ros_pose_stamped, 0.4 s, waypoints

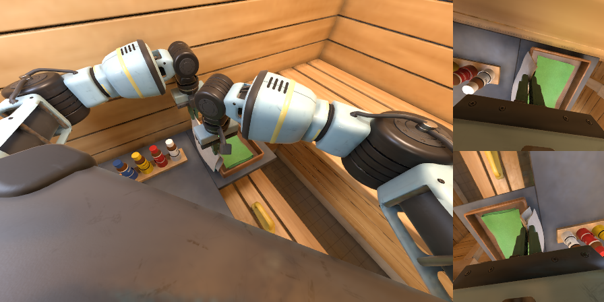R 427 153 936, 5 6 -100, -76 65 0, 5. L 551 299 937, 5 6 -100, 76 -65 0, 5. Base. Head 20 54. Camera 166 25 1336, 55 20 -81, 34 -94 0
right_pose: {position: {x: 0.4272, y: 0.1529, z: 0.9365}, orientation: {x: -0.419, y: 0.907, z: 0.018, w: 0.034}}
right_gripper: {position: 0.0047}
left_pose: {position: {x: 0.5513, y: 0.2989, z: 0.9369}, orientation: {x: -0.908, y: -0.418, z: -0.035, w: 0.015}}
left_gripper: {position: 0.0050}
base: {forward: 0.0000, left: 0.0000, turn_left: 0.000}
head: {pan: 0.349, tilt: 0.951}

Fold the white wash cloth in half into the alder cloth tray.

right_pose: {position: {x: 0.4434, y: 0.1376, z: 0.9165}, orientation: {x: -0.419, y: 0.907, z: 0.017, w: 0.039}}
right_gripper: {position: 0.0000}
left_pose: {position: {x: 0.5675, y: 0.2836, z: 0.9169}, orientation: {x: -0.908, y: -0.417, z: -0.038, w: 0.019}}
left_gripper: {position: 0.0042}
base: {forward: 0.0001, left: 0.0000, turn_left: -0.001}
